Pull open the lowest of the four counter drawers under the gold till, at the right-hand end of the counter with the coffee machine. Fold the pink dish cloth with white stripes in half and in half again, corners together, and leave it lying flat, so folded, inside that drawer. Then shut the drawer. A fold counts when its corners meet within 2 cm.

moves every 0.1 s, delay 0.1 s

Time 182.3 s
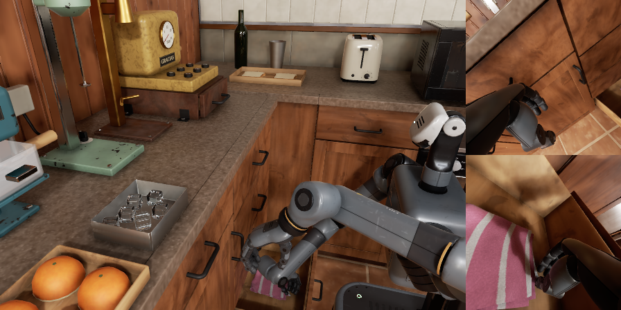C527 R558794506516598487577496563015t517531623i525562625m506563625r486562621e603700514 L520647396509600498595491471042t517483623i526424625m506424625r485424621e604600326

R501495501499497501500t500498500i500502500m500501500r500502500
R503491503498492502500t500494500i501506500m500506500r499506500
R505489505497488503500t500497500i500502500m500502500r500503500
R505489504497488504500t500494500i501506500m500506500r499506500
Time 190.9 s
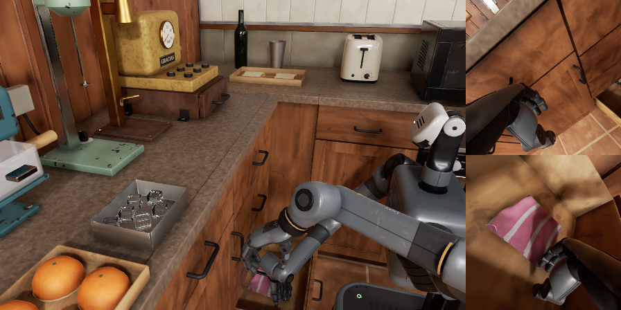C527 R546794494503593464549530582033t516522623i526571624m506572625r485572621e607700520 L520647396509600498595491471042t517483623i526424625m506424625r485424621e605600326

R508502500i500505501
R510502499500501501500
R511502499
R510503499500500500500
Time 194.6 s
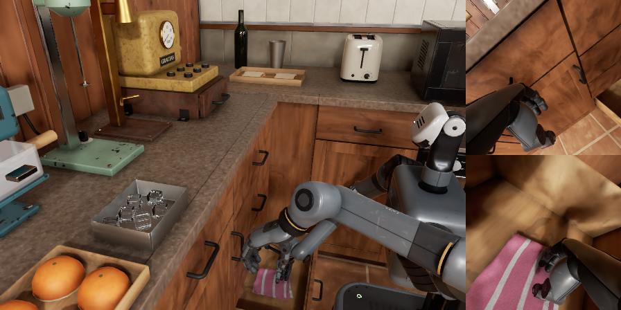C527 R549794522477590462531544585033t516522623i526572624m506571624r485572621e628694540 L520647396509600498595491471042t517483623i526424625m506424625r485424621e605600326

R499502500500498500500m500502500
R498502501500494501500r500501500
R496502503500491501500
R495502504500488500500m500503501r500502501
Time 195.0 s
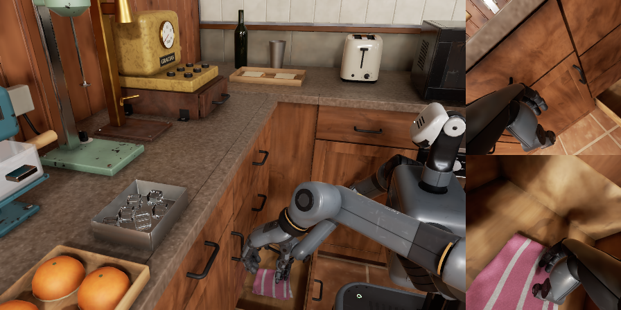C527 R548794523479590460524544587032t516522623i526571624m506570624r485571620e627694541 L520647396509600498595491471042t517483623i526424625m506424625r485424621e605600326

R494502505500487500500m500504501
R494501505500486501500i500502501m500504502
R495501504500486501500m500504502r500503501
R495502504500487501500m500504502
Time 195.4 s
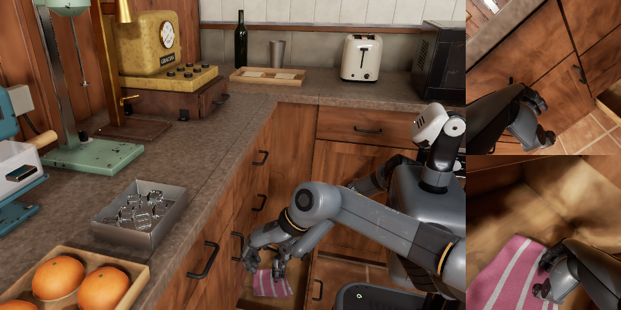C527 R546793524488590457503544590033t516522623i526572625m506571624r485572621e626692542 L520647396509600498595491471042t517483623i526424625m506424625r485424621e605600326

R494502505500487501500m500504501
R495502505500487501500r500503500
R497502503500490500500i500502500m500505501
R498502502500494500500
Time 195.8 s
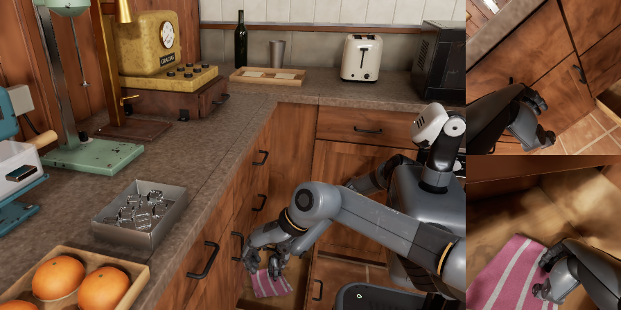C527 R544793526495590456488543589034t516522623i526572625m506572624r485572621e624690543 L520647396509600498595491471042t517483623i526424625m506424625r485424621e605600326

R499499501e498496503
R501495499499499500500
R501491498i500500499
R501487498i500499500m500500501r500499500
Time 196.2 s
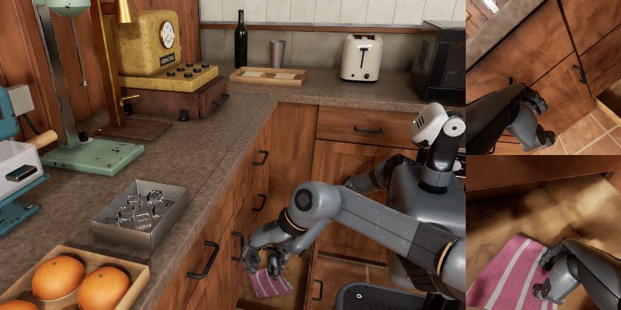C527 R544791526496589455487544589036t516522623i526573624m506576625r485574621e624689545 L520647396509600498595491471042t517483623i526424625m506424625r485424621e605600326

R501488499i500499500m500497499
R501492499r500498500
R501496500
R500499500m500499500
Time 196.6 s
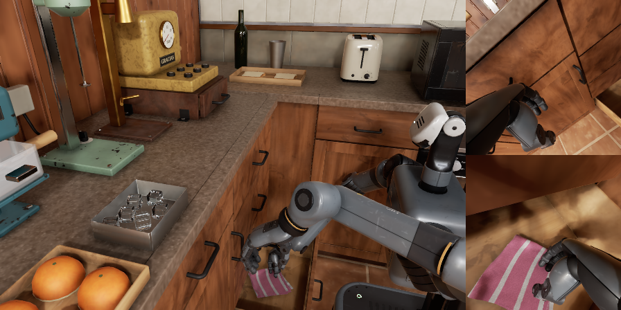C527 R545788525495589455487544589034t516522623i526572625m506572625r485572621e625687547 L520647396509600498595491471042t517483623i526424625m506424625r485424621e605600326

hold
hold
R502500498502502500500
R504500497503504499500i500499500
R507501494504507498500m500499500
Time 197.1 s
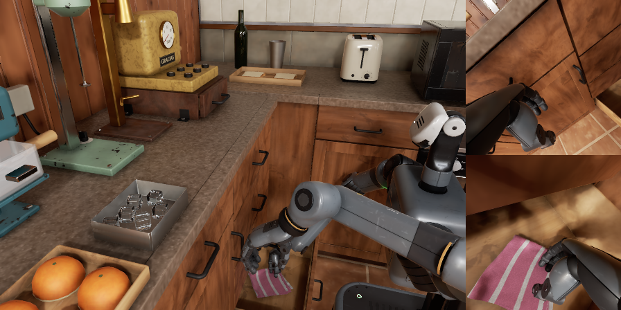C527 R545788525495590457490542590034t516522623i526572625m506572625r485572621e625688546 L520647396509600498595491471042t517483623i526424625m506424625r485424621e605600326

R510501492506510497500r500499500
R512501490508513496500t501504500i500497500m500499500
R513501489510515496500t500502500i500499500m500499500r500499500
R513502489510516495500t500504499i500497499m500498499r500499500e493510487
